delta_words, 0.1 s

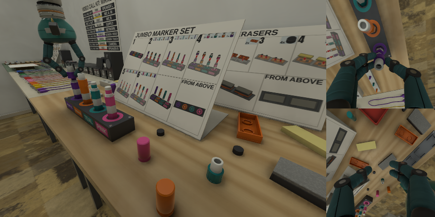R 313 -37 168, 1 100 0, 2 0 -100, 39, tips 0 -29 145, 12 28 146, -12 28 146. L -307 73 450, 3 100 0, -88 2 -47, 16, tips 0 16 145, 12 -17 146, -12 -17 146. Base. Head 40 25. Camera 205, 0 42 91, 100 0 0

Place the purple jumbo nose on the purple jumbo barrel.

R open 1t500500500i500500500m500500500 L down 5 close 15t500488495i500509497m500508497 B500500500 E499500
